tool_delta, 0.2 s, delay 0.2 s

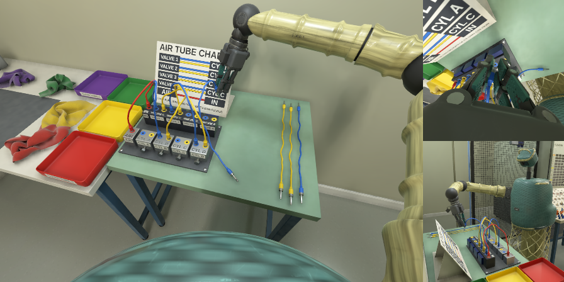R 41 431 651, -30 94 -15, 43 -1 -90, 12. Camera 1444, 0 76 65, 100 0 0

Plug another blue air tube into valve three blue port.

R460493541508480517488
